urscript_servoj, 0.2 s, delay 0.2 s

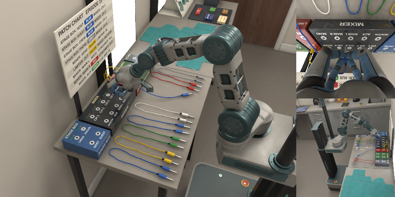R joints -64 78 17 109 -8 18 -54, 639 68 981, 58 -1 -82, 58 71 40, 15, tips 0 -15 154, 11 0 153, 0 19 156, -19 0 156. Torso joints 586. Base. Camera 215 845 1758, 24 -69 -68, -94 -35 2
servoj([-1.1168, 1.3578, 0.3042, 1.9073, -0.1309, 0.3228, -0.9509])
rq_move(231)
set_thumb([0.000, -0.015, 0.154])
set_index([0.011, 0.000, 0.153])
set_middle([0.000, 0.019, 0.156])
set_ring([-0.019, 0.000, 0.156])
set_torso([0.586])
set_base([0.000, 0.000, 0.0000])

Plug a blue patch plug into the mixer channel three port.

servoj([-1.1225, 1.3462, 0.3953, 1.9117, -0.1693, 0.0810, -0.9281])
rq_move(255)
set_middle([0.000, 0.012, 0.153])
set_ring([-0.012, 0.000, 0.153])
